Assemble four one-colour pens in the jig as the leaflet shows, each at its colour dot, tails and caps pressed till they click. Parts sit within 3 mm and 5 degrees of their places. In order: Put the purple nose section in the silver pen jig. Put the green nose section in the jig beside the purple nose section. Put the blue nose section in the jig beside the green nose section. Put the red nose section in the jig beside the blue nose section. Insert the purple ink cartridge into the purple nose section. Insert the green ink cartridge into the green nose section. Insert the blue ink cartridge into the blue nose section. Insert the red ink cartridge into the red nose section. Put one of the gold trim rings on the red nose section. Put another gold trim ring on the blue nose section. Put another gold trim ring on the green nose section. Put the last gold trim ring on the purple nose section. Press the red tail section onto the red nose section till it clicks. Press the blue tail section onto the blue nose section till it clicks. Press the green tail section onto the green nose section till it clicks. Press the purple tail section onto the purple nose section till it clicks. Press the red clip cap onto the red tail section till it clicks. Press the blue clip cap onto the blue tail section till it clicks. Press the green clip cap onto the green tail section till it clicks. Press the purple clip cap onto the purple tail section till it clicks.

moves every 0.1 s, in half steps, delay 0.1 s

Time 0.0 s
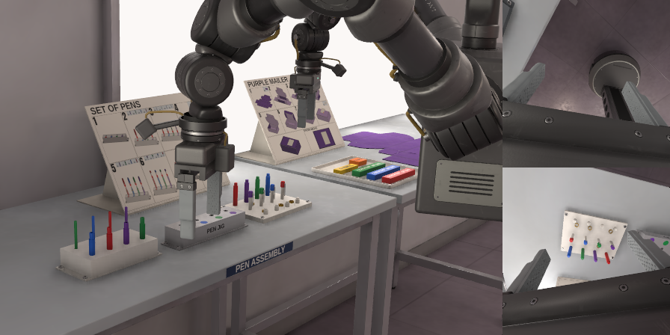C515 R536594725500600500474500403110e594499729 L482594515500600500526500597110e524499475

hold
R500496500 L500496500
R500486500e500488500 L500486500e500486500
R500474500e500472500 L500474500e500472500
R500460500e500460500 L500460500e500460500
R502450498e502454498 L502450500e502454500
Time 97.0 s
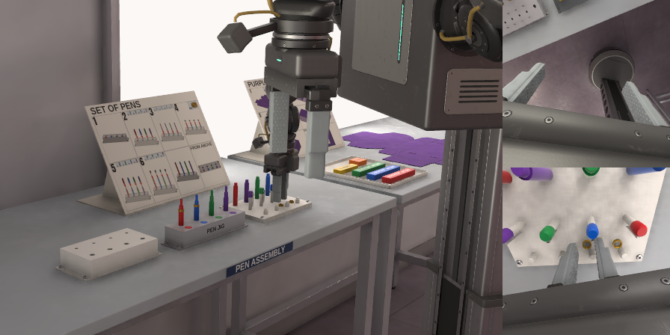C515 R522648729500600500550500587024e532516737 L513555456500600500471500596110e569460445

hold
hold
R498500498
R498500498
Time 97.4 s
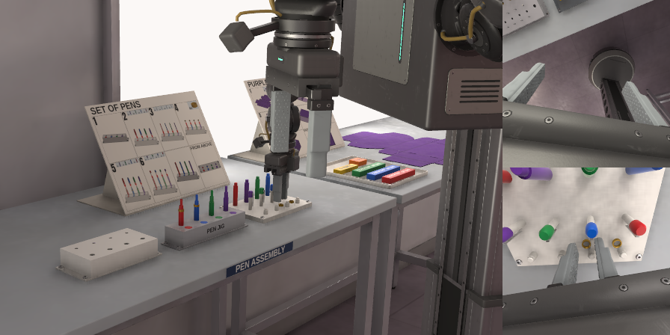C515 R522648729500600500550500587024e532516737 L513555457500600500471500596110e569460445

hold
hold
hold
R500512502
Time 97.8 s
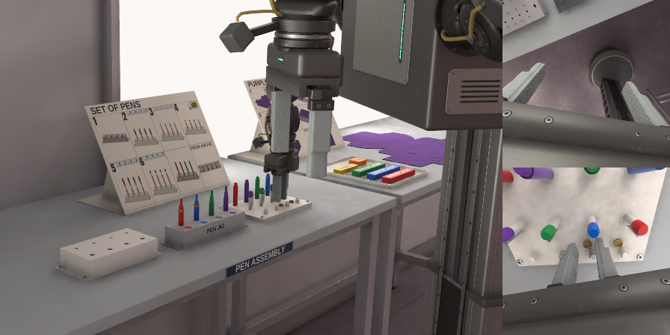C515 R522648729500600500550500587024e532516737 L513555456500600500471500596110e569460445

R500524500
R500522500
R500512500
hold
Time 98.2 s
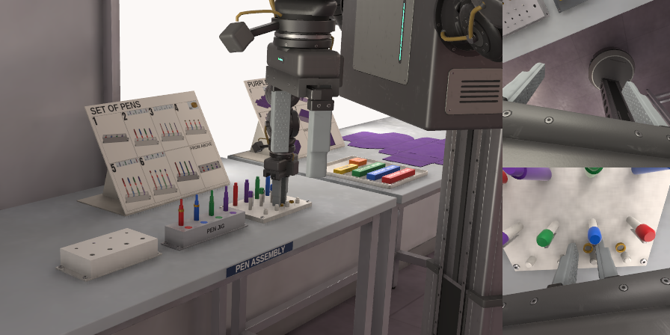C515 R522651729500600500550500587024e528519736 L513555457500600500471500596110e569460445

hold
hold
hold
R500500500500500500476
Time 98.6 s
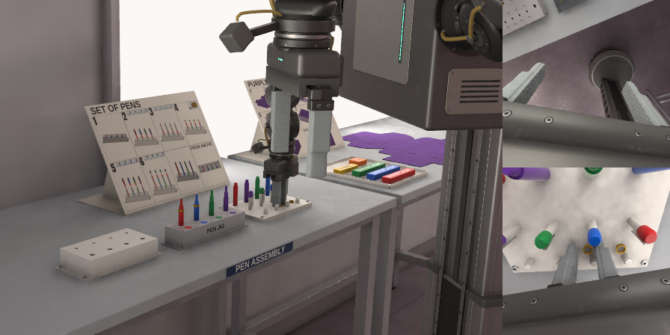C515 R522652729500600500550500587024e527519736 L513555457500600500471500596110e569460445

hold
hold
hold
hold
hold
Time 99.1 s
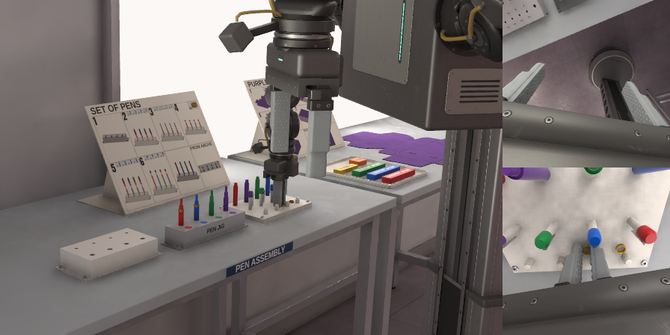C515 R522652729500600500550500587013e527519736 L513555457500600500471500596110e569460445

R500498500
R500482500e506484501 Le500500500
R500460500
R500432498
R488416487
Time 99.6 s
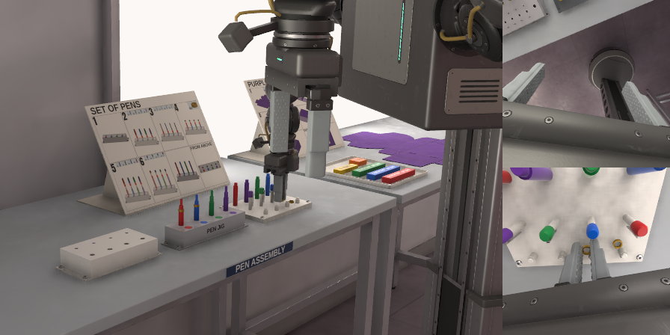C515 R522647729500600500550500587013e529516736 L513555457500600500471500596110e569460445

R470424467
R447442444
R430464426
R423474420
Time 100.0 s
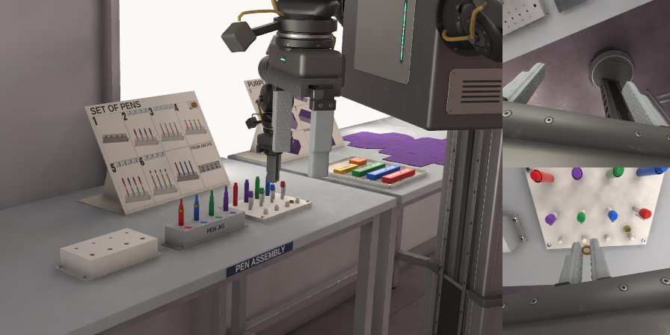C515 R515632721500600500550500587013e538506738 L513555456500600500471500596110e569460445

R423480420
R425480419
R425480419
R425480419
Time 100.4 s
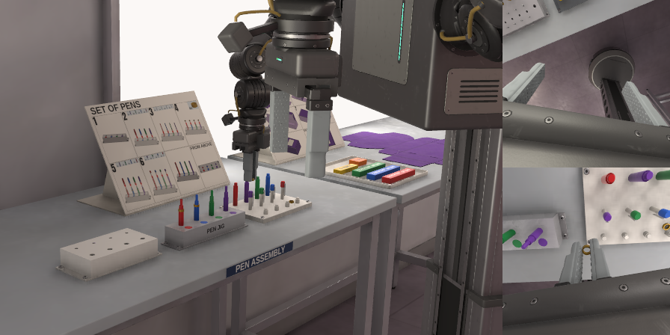C515 R498628703500600500550500587013e527514736 L513555457500600500471500596110e569460445

R423480418
R425480419
R427482423
R437490433
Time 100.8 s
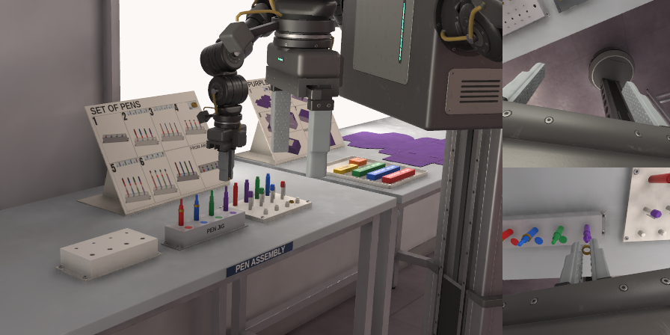C515 R485624689500600499550500587013e517520732 L513555457500600500471500596110e569460445

R459508454
R484524480
R498522498
R502510502
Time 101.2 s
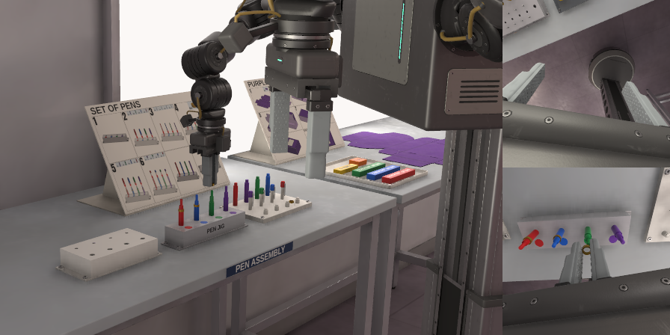C515 R478626681500600500550500587013e506527726 L513555456500600500471500596110e569460445

hold
R500500500
hold
hold
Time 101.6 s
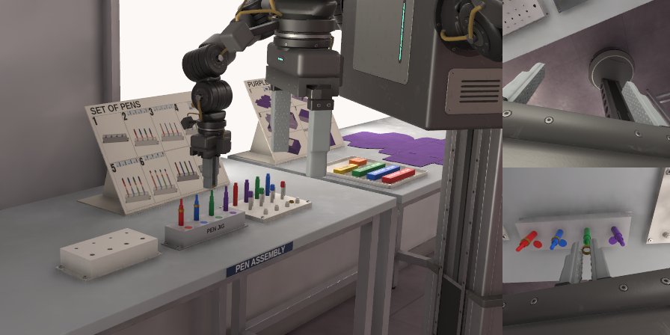C515 R478627682500600500550500587013e506527726 L513555457500600500471500596110e569460445

hold
R502500500
hold
R502500500
hold
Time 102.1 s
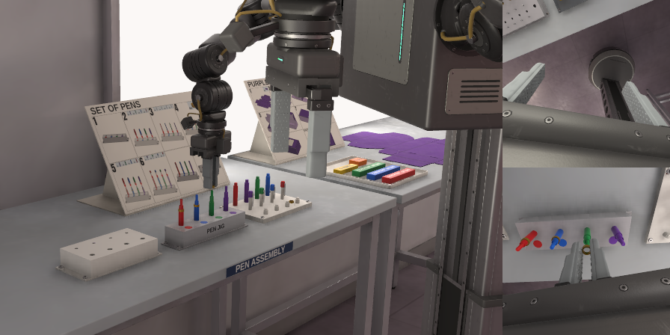C515 R478627681500600500550500587013e506527726 L513555457500600500471500596110e569460445

hold
R500506500
R500514502
R500522502e493506494
R500522500e491504494
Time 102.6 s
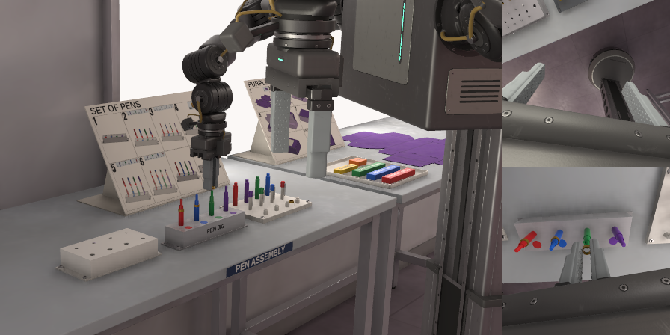C515 R478628681500600500550500587013e506528726 L513555456500600500471500596110e569460445

R500518500
R500512498
R502510498
R500510500
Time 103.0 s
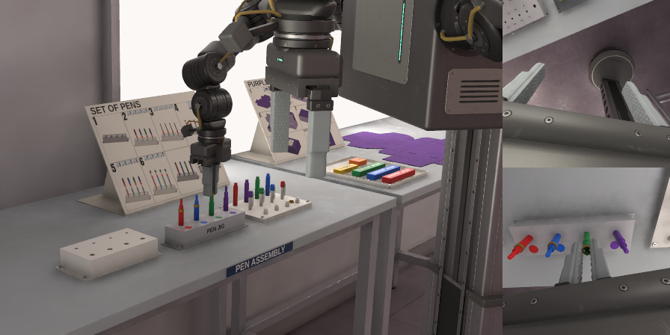C515 R478632681500600500550500587013e505529725 L513555457500600500471500596110e569460445

R500510500
R500512500
R500512500
R500510500
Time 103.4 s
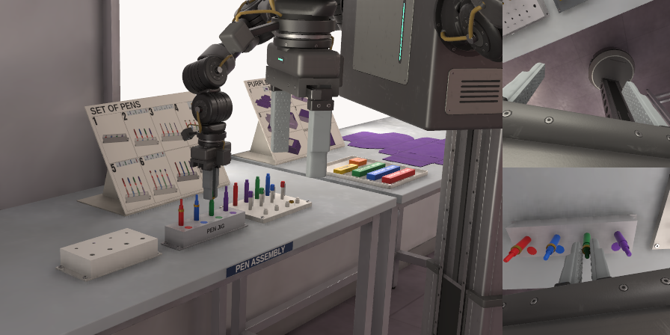C515 R478634681500600500550500587013e504530725 L513555457500600500471500596110e569460445

R500508500
hold
hold
hold
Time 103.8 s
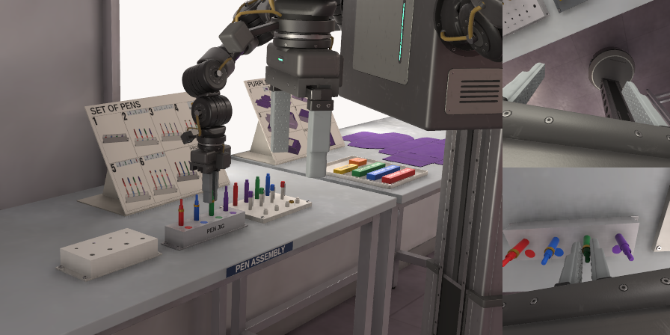C515 R478636682500600500550500587013e504530724 L513555456500600500471500596110e569460445

hold
R500500500502498500515
R500500500502498500512
R500500500500500500500
hold
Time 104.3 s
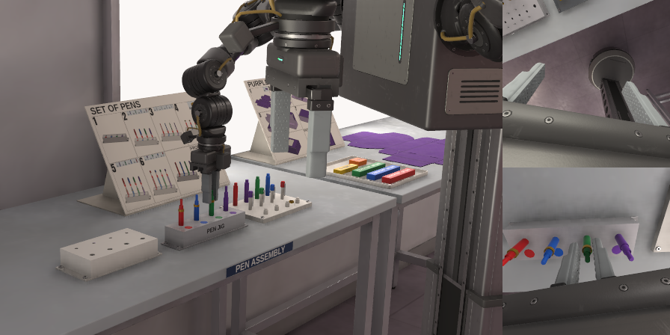C515 R478636682500600500549500587025e504531724 L513555456500600500471500596110e569460445

R502492500
R502472500
R502446500
R503422505500498500500
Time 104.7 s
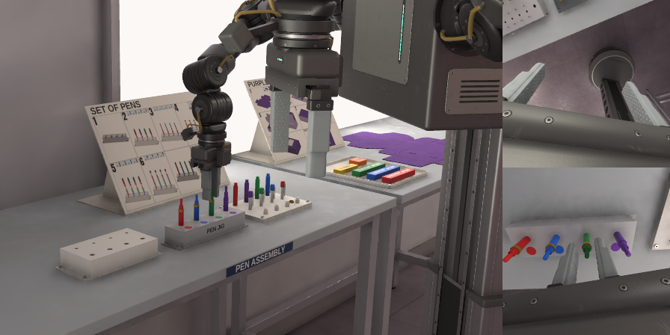C515 R478631682500600500549500587025e505528726 L513555457500600500471500596110e569460445

R520424521500496500500
R546452551500496500500
R572484575500494498500
R580500587500494498500
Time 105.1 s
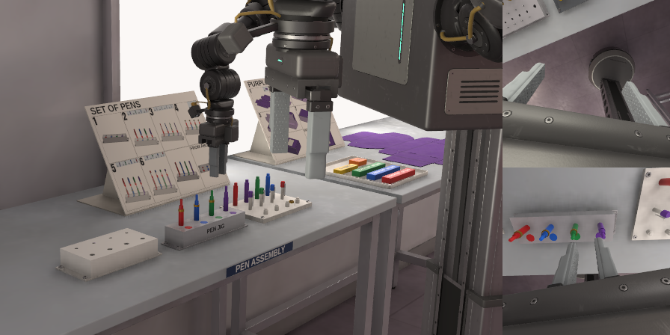C515 R486620690500600500547500588025e517519732 L513555456500600500471500596110e569460445

R580502587500494500500
R580502587500494500500
R578502582500494500500e586450517
R578504582500496500500
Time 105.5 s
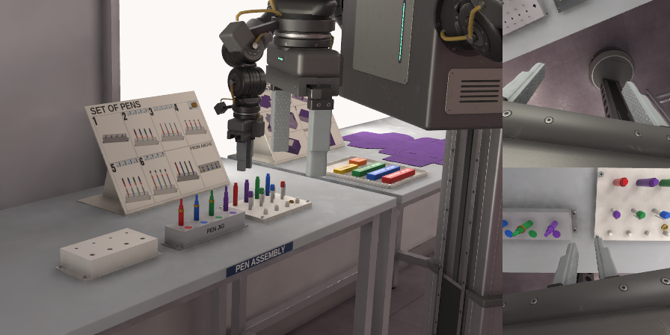C515 R502621708500600500543500590025e534508737 L513555457500600500471500596110e569460445

R577504582500496500500
R582502587500494500500
R580506587500494500500e564462499
R580512585500494500500e558474498
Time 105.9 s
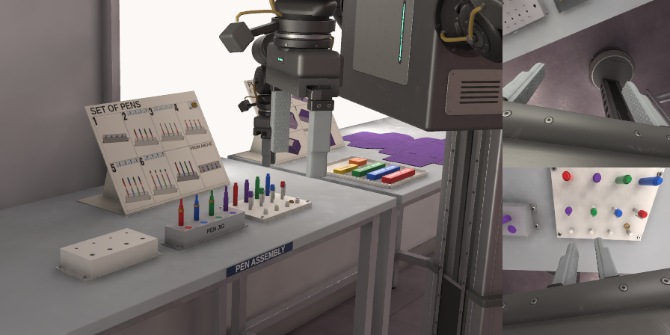C515 R518622725500600500539500592025e548500738 L513555457500600500471500596110e569460445

R568530574500494500500
R555560559500494500500
R535586538
R514598519500496500500e416564502
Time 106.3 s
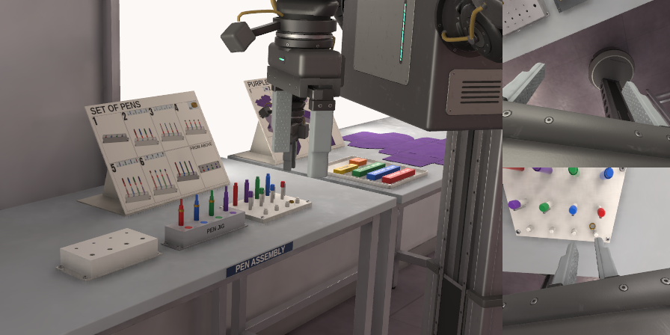C515 R529633737500600500536500593025e548503738 L513555456500600500471500596110e569460445

R503590507500494500500e401562495
R500568500e414556490
R500542498
R502518498
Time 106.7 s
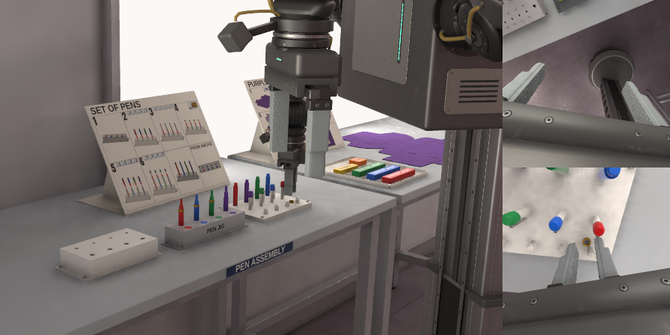C515 R529647738501600500533500594025e532514737 L512555457500600500471500596110e569460445

hold
hold
hold
R498500500
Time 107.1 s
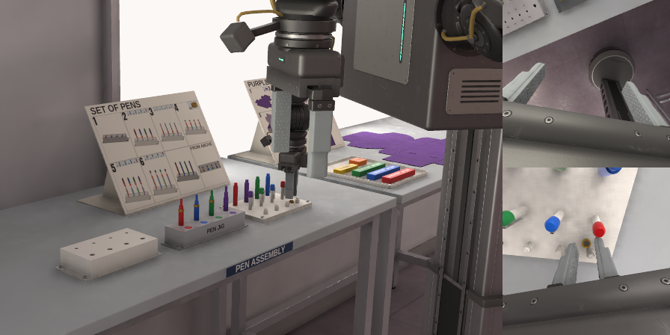C515 R530648738500600500534500594025e531515737 L513555457500600500471500596110e569460445

hold
R500504498
R500516500
R500522500
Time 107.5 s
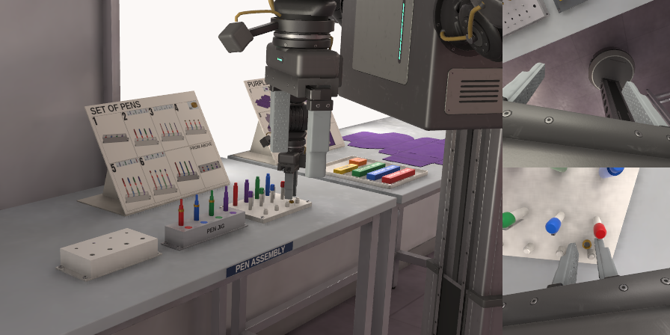C515 R529648737500600500534500594025e531515737 L513555457500600500471500596110e569460445

R500518500
R500508500
hold
R502500500
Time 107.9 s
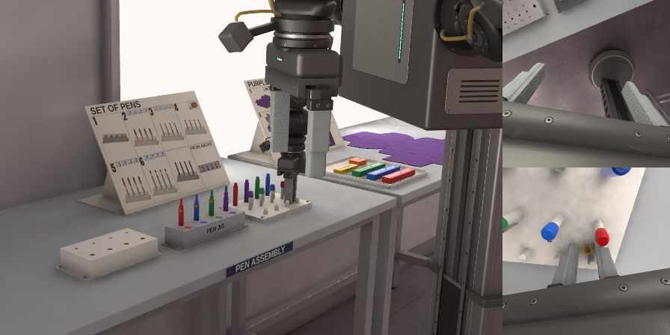C515 R529652737500600500534500594025e528519736 L513555457500600500471500596110e569460445

R502500500500500500476
hold
hold
hold
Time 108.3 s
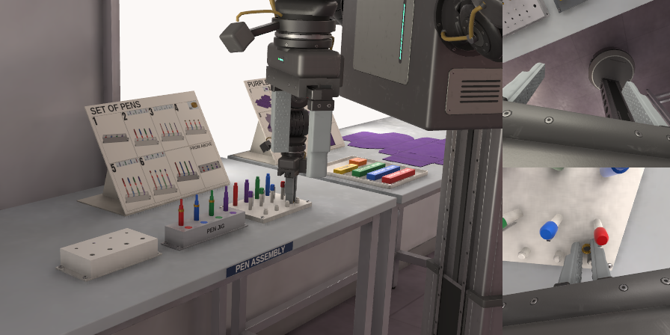C515 R530652738500600500534500594013e528519736 L513555456500600500471500596110e569460445

R500498500
R500482498e504482501 Le500500500
R498460498e518460504
R492434490e533436507
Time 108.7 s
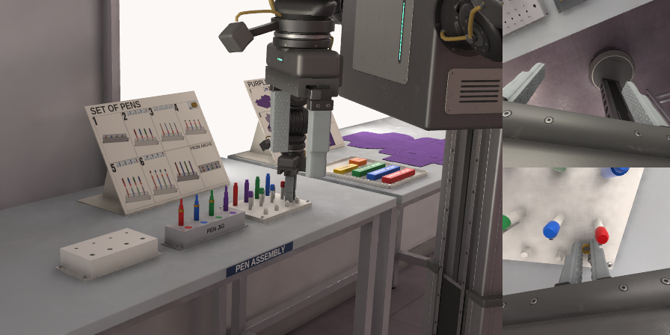C515 R530648737501600500534500594012e529515736 L513555457500600500471500596110e569460445

R473422474e542428505
R454432449
R435454429
R422468418
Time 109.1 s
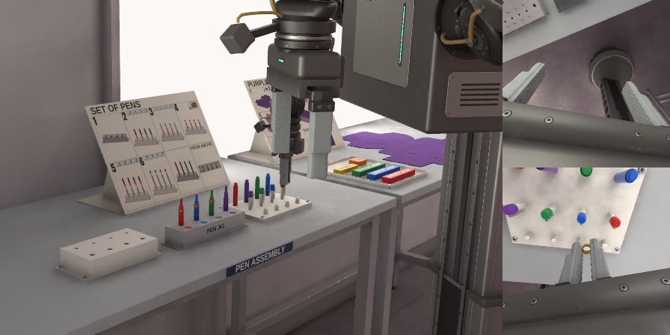C515 R521635729500600500534500594012e535504737 L513555456500600500471500596110e569460445

R418474415
R418476415
R420474415
R422474416
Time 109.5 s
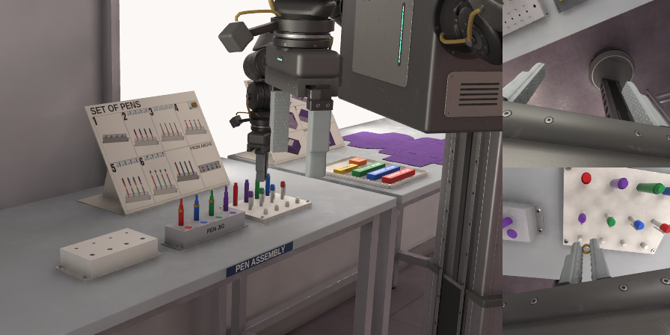C515 R505630712500600500534500594012e530508736 L513555457500600500471500596110e569460445

R422472416
R423474418
R429478423
R446496445
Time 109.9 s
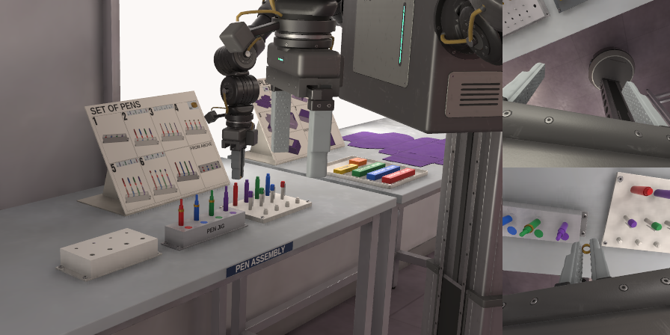C515 R490624695500600500534500594012e521518734 L513555456500600500471500596110e569460445

R472516469e463530484
R492518490e479512491
R498508498
R502502500
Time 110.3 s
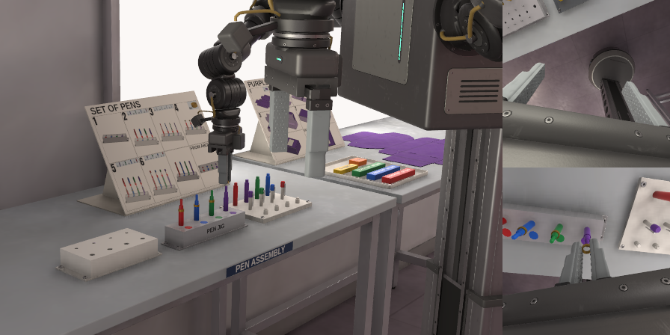C515 R486627691500600500534500594012e516522731 L513555457500600500471500596110e569460445

hold
hold
R500508500
R502516500
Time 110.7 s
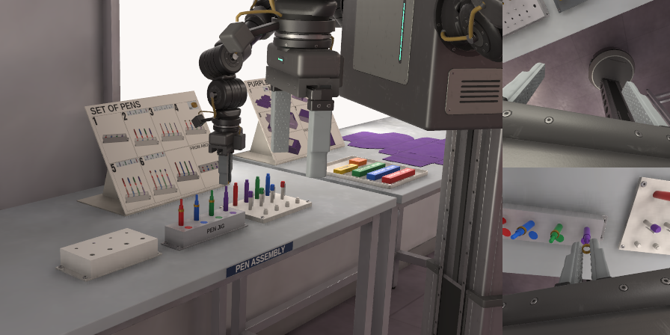C515 R486627691500600500534500594012e516522732 L513555456500600500471500596110e569460445

R502520500
R502520500
R500516500
R500514500
